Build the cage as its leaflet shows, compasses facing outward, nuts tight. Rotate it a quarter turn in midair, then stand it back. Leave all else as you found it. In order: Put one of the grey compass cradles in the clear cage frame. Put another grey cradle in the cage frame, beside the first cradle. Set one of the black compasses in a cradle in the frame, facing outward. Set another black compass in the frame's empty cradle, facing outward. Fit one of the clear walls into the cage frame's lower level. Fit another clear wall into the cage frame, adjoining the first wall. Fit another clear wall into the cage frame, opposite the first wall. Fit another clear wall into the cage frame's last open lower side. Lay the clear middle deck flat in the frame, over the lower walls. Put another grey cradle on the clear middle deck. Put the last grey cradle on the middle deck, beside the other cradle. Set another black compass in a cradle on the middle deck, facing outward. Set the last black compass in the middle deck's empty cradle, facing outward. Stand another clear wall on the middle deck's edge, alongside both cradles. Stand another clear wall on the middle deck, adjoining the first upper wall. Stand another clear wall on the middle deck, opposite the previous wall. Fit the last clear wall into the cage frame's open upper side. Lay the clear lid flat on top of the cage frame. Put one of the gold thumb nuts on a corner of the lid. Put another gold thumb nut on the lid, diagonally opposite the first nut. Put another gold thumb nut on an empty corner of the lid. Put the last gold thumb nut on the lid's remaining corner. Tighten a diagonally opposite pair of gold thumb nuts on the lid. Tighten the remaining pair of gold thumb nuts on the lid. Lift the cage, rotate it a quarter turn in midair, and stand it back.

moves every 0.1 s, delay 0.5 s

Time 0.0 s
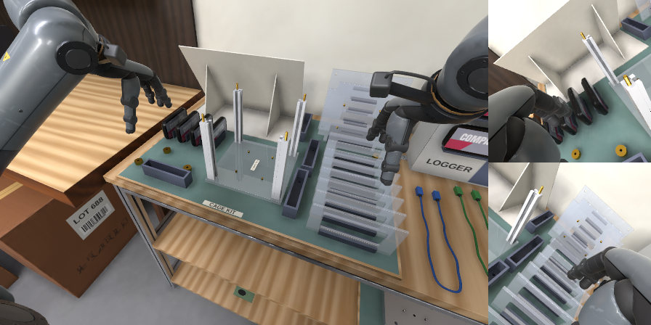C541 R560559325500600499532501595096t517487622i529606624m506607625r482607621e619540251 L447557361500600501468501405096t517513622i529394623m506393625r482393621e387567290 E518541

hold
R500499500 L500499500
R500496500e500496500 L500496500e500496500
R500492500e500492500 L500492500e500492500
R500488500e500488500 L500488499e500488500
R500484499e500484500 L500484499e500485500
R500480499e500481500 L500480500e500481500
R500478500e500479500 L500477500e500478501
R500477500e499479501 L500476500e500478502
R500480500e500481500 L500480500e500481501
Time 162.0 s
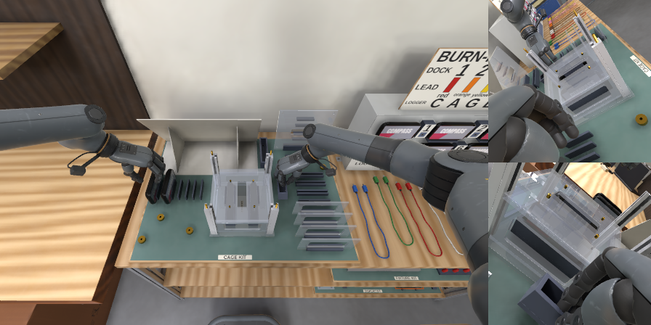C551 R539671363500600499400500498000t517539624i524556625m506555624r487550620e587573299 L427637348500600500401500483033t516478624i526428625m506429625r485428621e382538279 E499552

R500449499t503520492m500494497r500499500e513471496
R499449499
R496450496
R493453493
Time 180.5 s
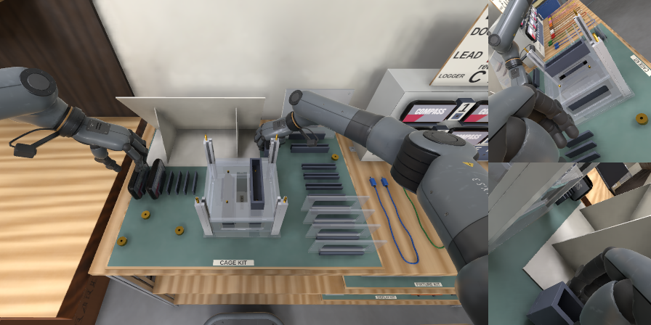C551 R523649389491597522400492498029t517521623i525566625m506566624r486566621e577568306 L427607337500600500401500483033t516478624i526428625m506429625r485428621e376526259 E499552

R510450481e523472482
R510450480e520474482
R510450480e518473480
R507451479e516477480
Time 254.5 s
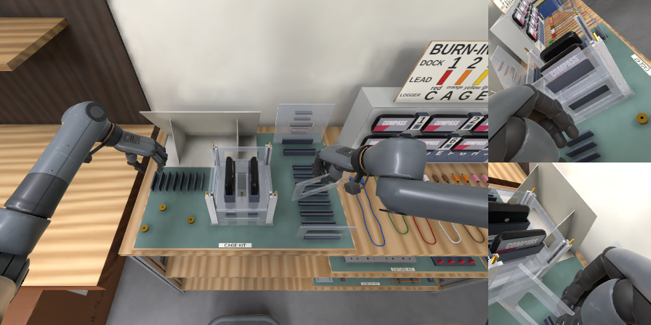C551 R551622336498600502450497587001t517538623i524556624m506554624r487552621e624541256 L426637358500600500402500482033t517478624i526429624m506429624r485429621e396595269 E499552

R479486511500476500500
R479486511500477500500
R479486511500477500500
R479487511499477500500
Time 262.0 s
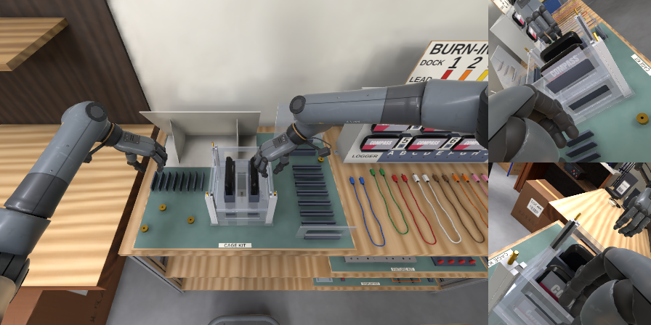C551 R522640353496600497401496484018t517529623i525564625m506564625r486564620e588542305 L425637358500600500402500482033t517478624i526429624m506429624r485429621e396595269 E499552

R530518479499473500500e502509498
R530520478499473499500e501510500
R530520477500472499500e502509499
R530519477500472500500e502508498
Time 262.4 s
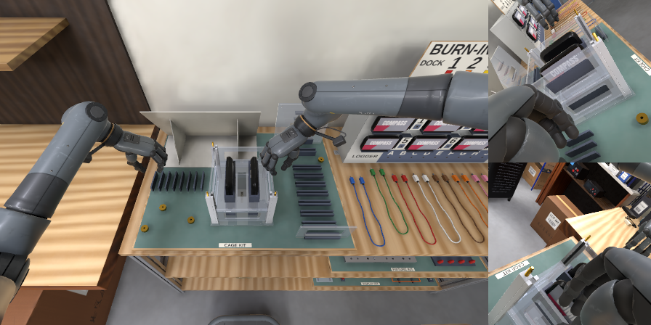C551 R528632349497600497407496464018t517529623i525564625m506564625r486564620e593540302 L426637358500600500402500482033t517478624i526429624m506429624r485429621e397595269 E499552

R531520476500472500500e503506498
R531520477500473500500e503503498
R531520477500473499500
R530518479500473499500
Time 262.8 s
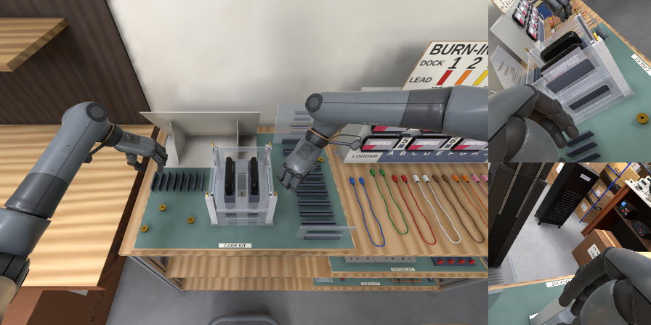C551 R541640339498600496428496431018t517529623i525564625m506564625r486564620e595544300 L425638358500600500402500482033t517478624i526429624m506429624r485429621e397595269 E499552

R527517480500475500500
R523515483500479500500
R519512485500483499500
R515509489500487499500
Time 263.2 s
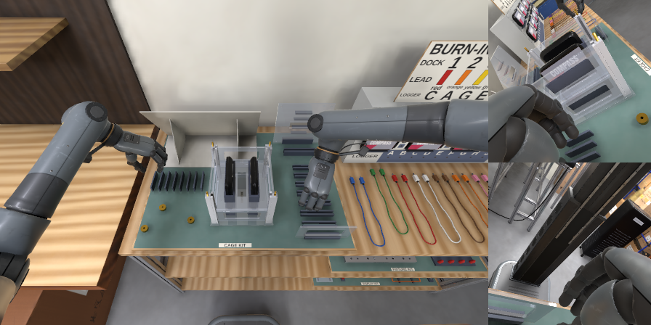C551 R555648329499600495463495407018t517529623i525564625m506564625r486564620e597546299 L425637358500600500402500482033t517478624i526429624m506429624r485429621e396595269 E499552

R509506493500492500500
R505503497500496500500
Re498497502
hold
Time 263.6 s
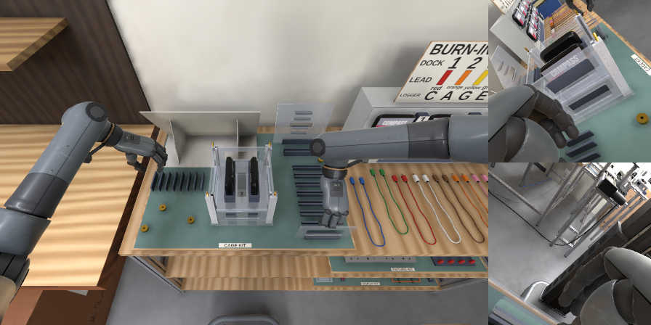C551 R566655321500600495497495400018t517529623i525564625m506564625r486564620e599548297 L425637358500600500402500482033t517478624i526429624m506429624r485429621e396595269 E499552

R499499500
R500501499
R500507499
R499514499
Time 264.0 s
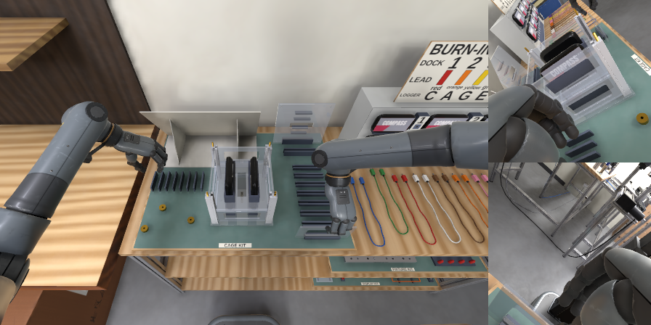C551 R570657318501600495508495400018t517529623i525564625m506564625r486564620e600549296 L425637358500600500402500482033t517478624i526429624m506429624r485429621e396595269 E499552

R499518499
R499520500
R500518499
R500514499
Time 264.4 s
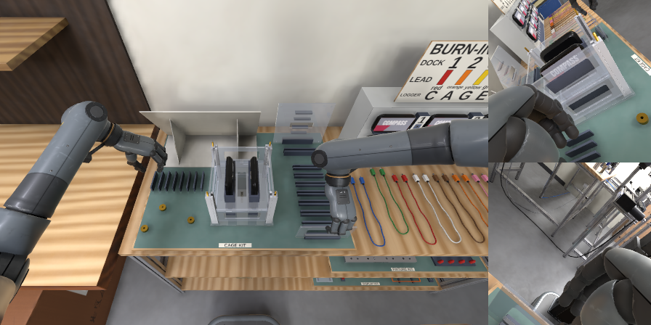C551 R569657318501600495508495400018t517529623i525564625m506564625r486564620e600548297 L426637358500600500402500482033t517478624i526429624m506429624r485429621e397595269 E499552

R500507500
R500502500
hold
Rt500503500i500498500m500497500r500498501
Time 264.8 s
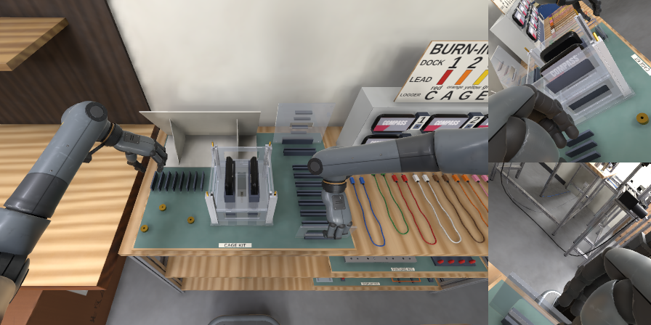C551 R569665318501600495508495400018t517529623i525564625m506564625r486564620e598553298 L425637358500600500402500482033t517478624i526429624m506429624r485429621e396595269 E499552

Rt500505500i500495500m500495500r500496501
Rm500495500r500495500
Rt500504500i500495500m500494500r501494500
Rt500504500i500495500m500494500r501494500
Rt500504500i500495500m500494500r500495500
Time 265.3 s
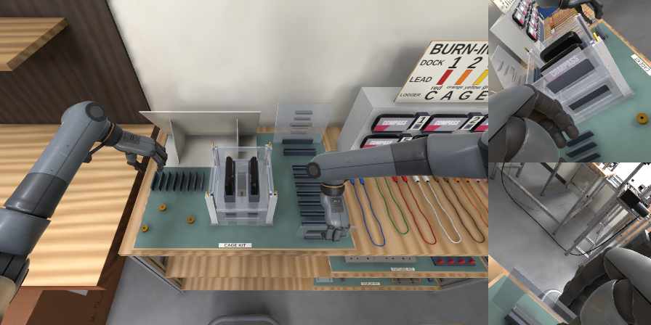C551 R569668318501600495508495400018t517529623i525564625m506564625r486564620e597556299 L425637358500600500402500482033t517478624i526429624m506429624r485429621e396595269 E499552

Rt500502500i499494500m500495500r501494500
Rt501504499i500498499m500498499r501494500
Rt502512496i500495498m500498498
Rt502520493i499492496m500496497r500496498
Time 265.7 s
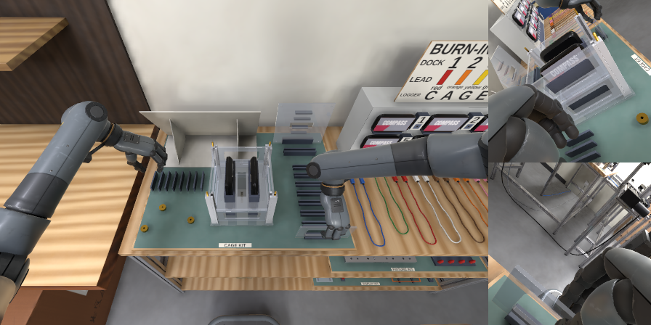C551 R569668318501600495508495400006t517535624i525558625m506557625r486558621e597556298 L425637358500600500402500482033t517478624i526429624m506429624r485429621e396595269 E499552

Rt502520492i499490496m500495497
Rt502520492i499489495m500494497r500495498
Ri499489496r500496498
hold
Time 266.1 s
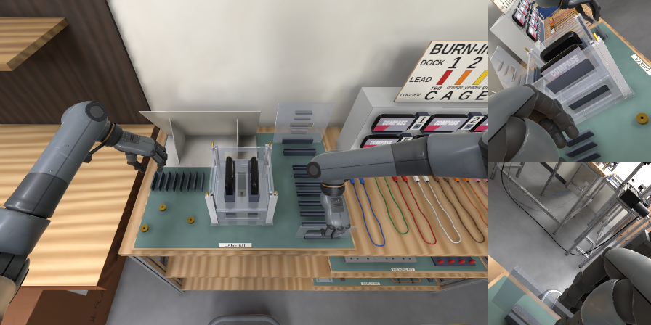C551 R569668318501600495508495400003t517535624i524555625m506554625r487552622e597555298 L425637358500600500402500482033t517478624i526429624m506429624r485429621e396595269 E499552

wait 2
R500489500
R500477500e506482498
R500465500
R500457499500501499500
R499452500
R497450501e509472491
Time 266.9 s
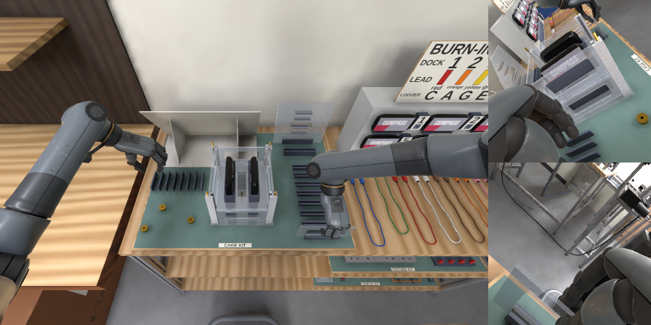C551 R569668318501600495508495400001t517537623i524555625m506554625r487552621e597556298 L425637358500600500402500482033t517478624i526429624m506429624r485429621e396595269 E499552

R490451502e504473494
R482454503e500478497
R472460505499499500500e493485504
R464466508e487490510
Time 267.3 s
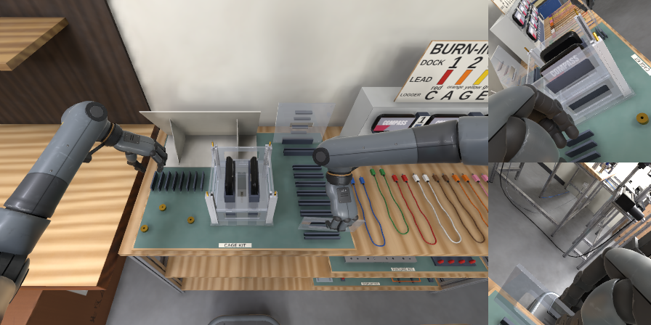C551 R569651318502600496507496400001t517537623i524555625m506553624r487551621e601546296 L425637358500600500402500482033t517478624i526429624m506429624r485429621e396595269 E499552

R457474509e480493516
R454479509e475495519
R453481509e474496518
R453481510500499501500e471496518
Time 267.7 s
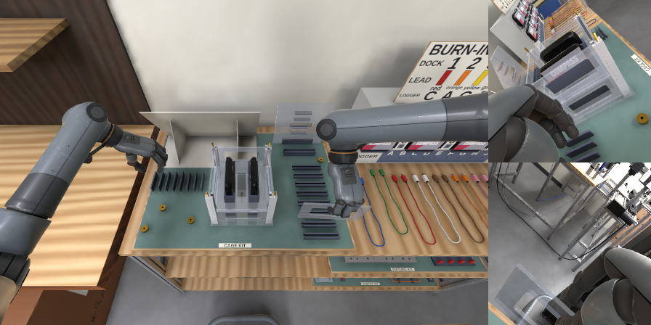C551 R563631319502600496507496400001t517537623i524555625m506553624r487551621e604535292 L425638358500600500402500482033t517478624i526429624m506429624r485429621e396595269 E499552

R454481509
R454482509500499500500t502519493i499488495r500498499
R454482509
R453482509500498500500e464499513
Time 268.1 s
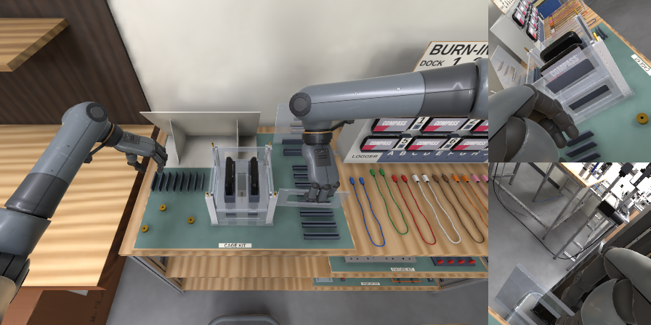C551 R545620323502600495508495400001t517537623i524555625m506553624r487551621e596531298 L425638358500600500402500482033t517478624i526429624m506429624r485429621e397595269 E499552

R453485509e460499512
R455491508501499500500e461502510
R465507506501499500500e467510508
R479523504e477514505
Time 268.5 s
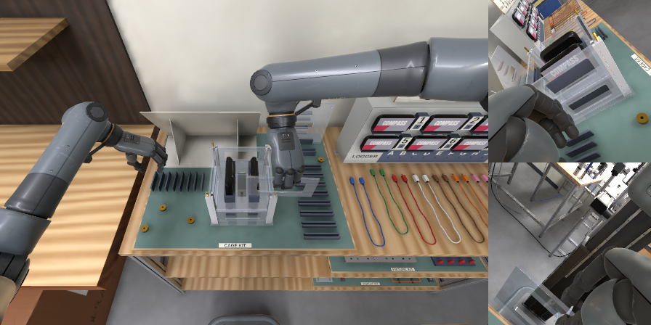C551 R525612328502600495510495401001t517537623i524555625m506553624r487551621e583530306 L425637358500600500402500482033t517478624i526429624m506429624r485429621e397595269 E499552

R492528502
R499522501
R501512500
hold
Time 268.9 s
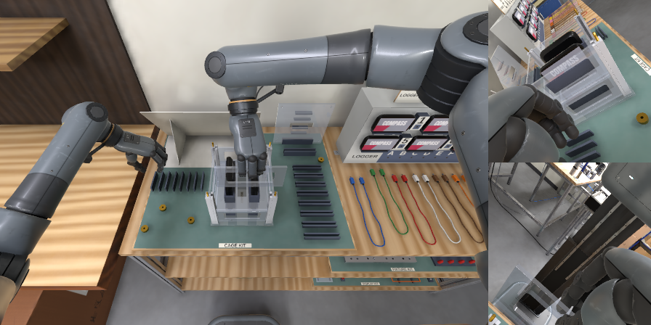C551 R505607332503600496512496401001t517537623i524555625m506553624r487551621e566531312 L426638358500600500402500482033t517478624i526429624m506429624r485429621e397595269 E499552

hold
hold
R500503500499500500500
R501507500
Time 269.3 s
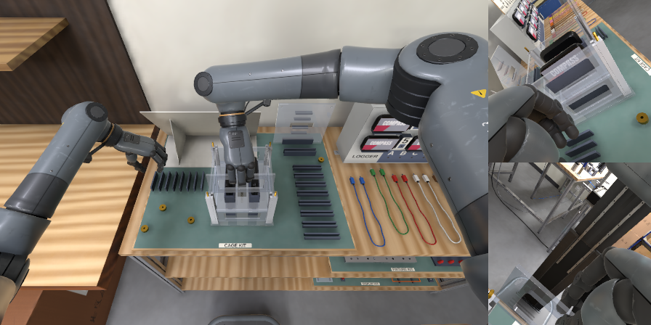C551 R501617333503600496512496401001t517537623i524555625m506553624r487551621e559537313 L425637358500600500402500482033t517478624i526429624m506429624r485429621e396595269 E499552

R501506500499500500500
hold
hold
hold
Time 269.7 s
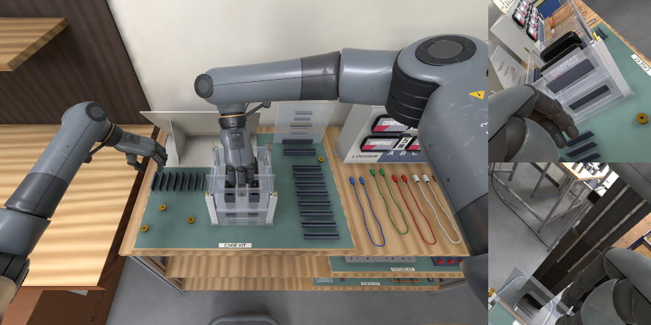C551 R501617333503600496512496401001t517537623i524555625m506553624r487551621e559537314 L426637358500600500402500482033t517478624i526429624m506429624r485429621e397595269 E499552

R500502499
R500505500500500499500
R500506500
R500505500
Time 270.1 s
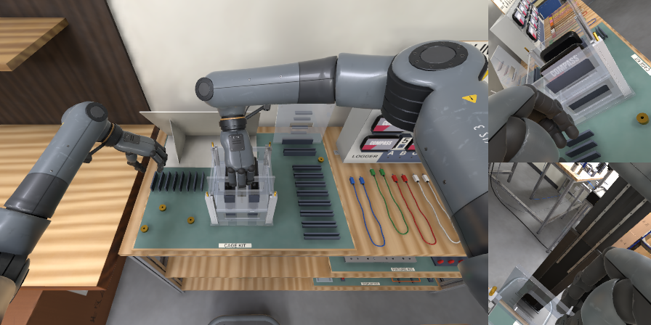C551 R501620333503600495512494401001t517537623i524555625m506553624r487551621e558539314 L425637358500600500402500482033t517478624i526429624m506429624r485429621e396595269 E499552

R500503500
R500501500
Rm500495498
hold
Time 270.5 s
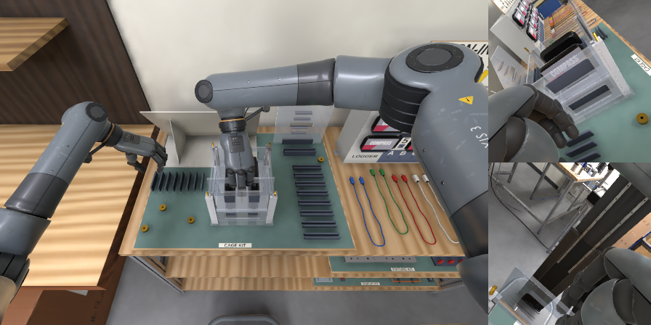C551 R501621333504600495512494401001t517537623i524555625m506553624r487551621e558540314 L425637358500600500402500482033t517478624i526429624m506429624r485429621e397595269 E499552

R500501500
R500511500
R500522500e495512501
R500530499e494514500
R501532500500500501500e492516500
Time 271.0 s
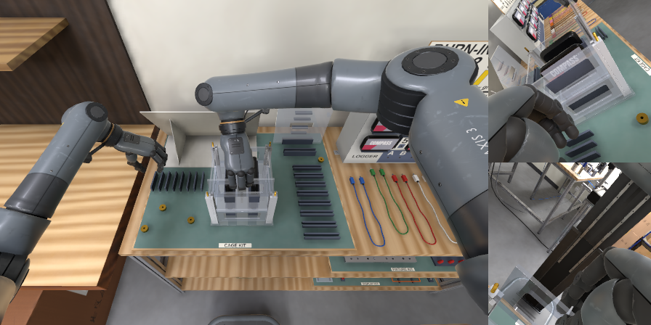C551 R501622333504600495512494401001t517537623i524555625m506553625r487551621e557541314 L426637358500600500402500482033t517478624i526429624m506429624r485429621e397595269 E499552

R501529500
R501522500
R500516499
R500511499
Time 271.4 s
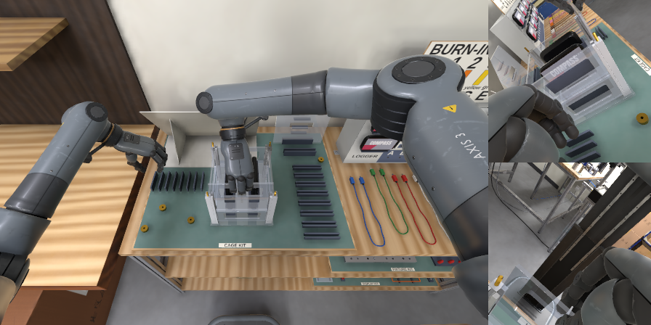C551 R501629333504600495512494401001t517537623i524555625m506553625r487551621e556544314 L426637358500600500402500482033t517478624i526429624m506429624r485429621e396595269 E499552

hold
R500501500
hold
hold
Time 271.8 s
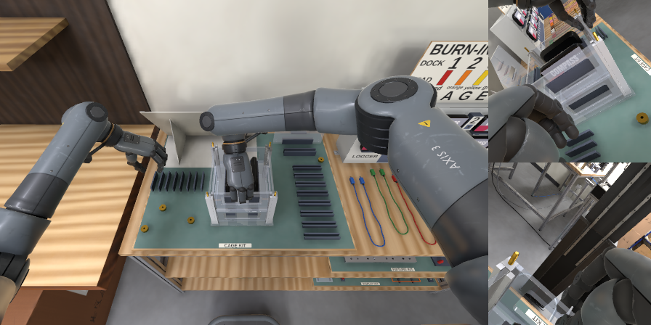C551 R501640333503600494512494401001t517537623i524555625m506553625r487551621e553551314 L425637358500600500402500482033t517478624i526429624m506429624r485429621e397595269 E499552

Rt501510497i500494498m500498499r500499500
Rt500501500i500499500m500499500r500499500
Rt500499500i500501500m500501500r500501500
Rt500499500i500502500m500502500r500502500
Rt500498500i500502500m500503500r500503500
Rt500498500i500503500m500503500r500503500
Rt500493500i501507500m500509500r499511500
Rt500495500r499508499
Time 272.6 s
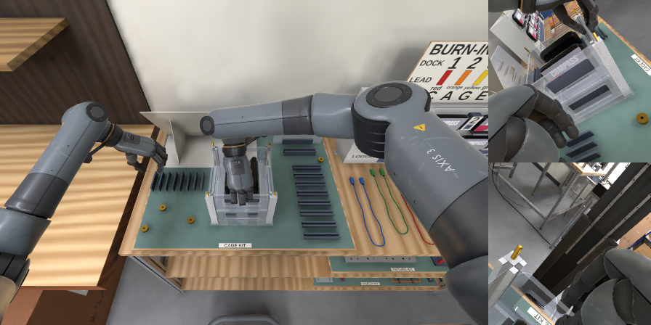C551 R501642333503600495512494401003t517536624i524556625m506554625r487552621e552553314 L425637358500600500402500482033t517478624i526429624m506429624r485429621e397595269 E499552

Rt500497500m500505500r499507500
hold
hold
hold
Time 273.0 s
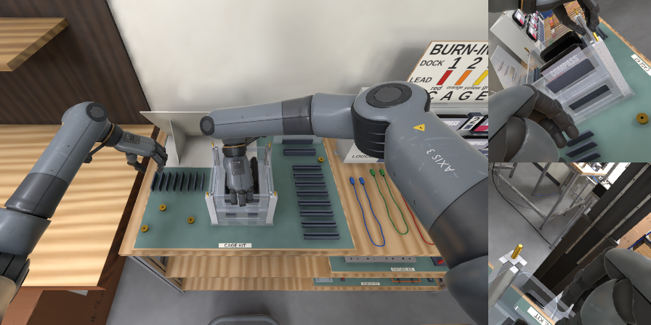C551 R501643333503600495512494401008t517533624i525559625m506557625r487555621e552553314 L426637358500600500402500482033t517478624i526429624m506429624r485429621e397595269 E499552

hold
hold
hold
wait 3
R500500499 L500500499
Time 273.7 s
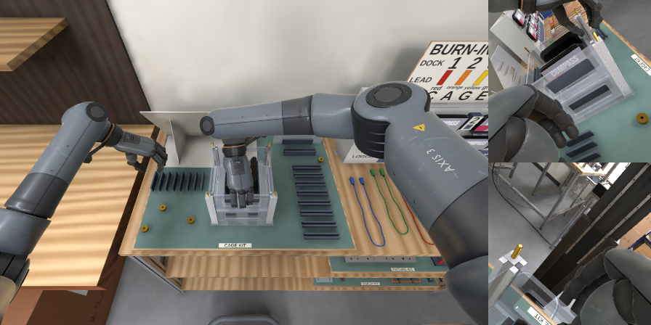C551 R501643333503600495512494401019t517529624i525564625m506564625r486564621e552553314 L425637358500600500402500482033t517478624i526429624m506429624r485429621e397595269 E499552

R500500496 L500500496 B503500500
R501500493 L500500493 B506500500
R501500492 L501500492 B509500500
R500501491 L501500490 B511500500
R500501489 L500500488 B513500500
R500500487e506494500 L499500487 B514500500
R500499486e503494501 L500500487 B514500500
R500499487 L500500487 B513500501
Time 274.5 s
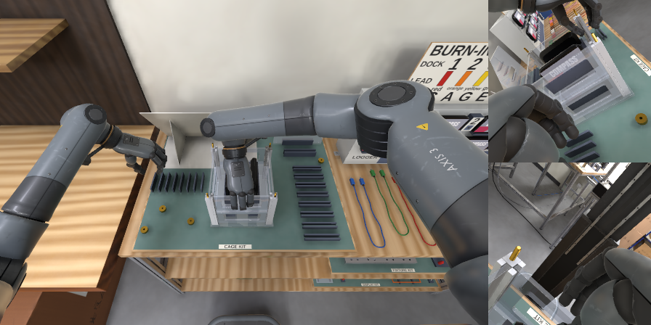C551 R501642331503600495512494401019t517529624i525564625m506564625r486564621e553553314 L426637356500600500402500482033t517478624i526429624m506429624r485429621e396595268 E499552

R500500488 L500500488 B512500501
R500500490 L500499491 B510500500
R501500494 L501500494 B506500500
R501500497 L501500496 B503500500
